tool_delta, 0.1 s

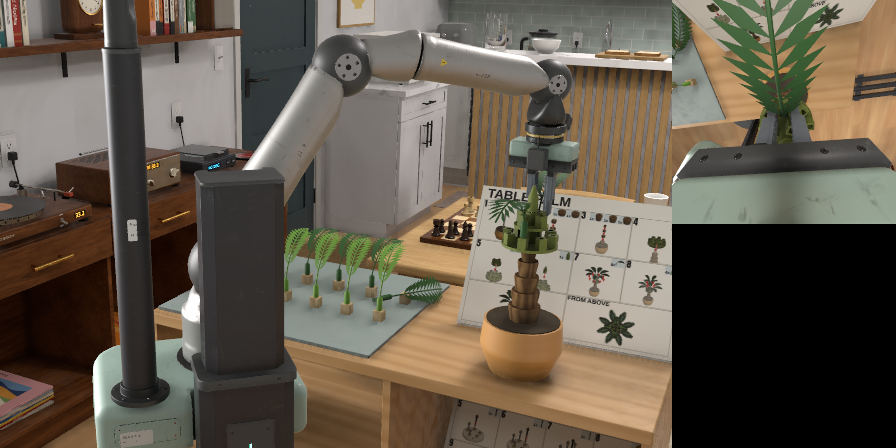R 370 387 1445, 1 100 1, 86 -1 -51, 17. Base. Camera 686, 0 28 96, 100 -2 0

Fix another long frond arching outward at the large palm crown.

R498497468 B500500500
